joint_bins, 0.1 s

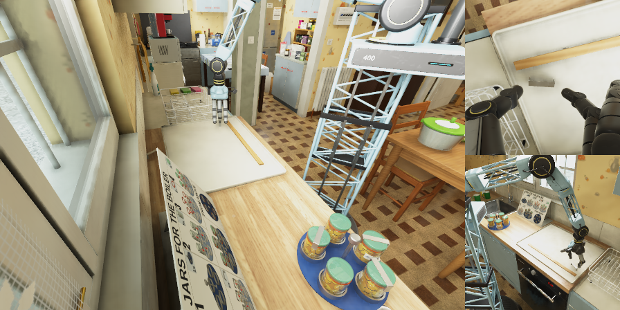R joints 93 68 9 87 -19 26 -103, 97 -711 77, 0 0 -100, 86 50 0, 75, tips 0 -50 176, 30 124 158, 0 48 178, -30 125 157. Torso joints 874. Camera 1113 -154 589, -75 -34 -57, -43 90 2

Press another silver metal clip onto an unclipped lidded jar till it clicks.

128 128 128 128 128 128 128 127 128 128 128 128 128 128 128 128 128 128 128 128 128
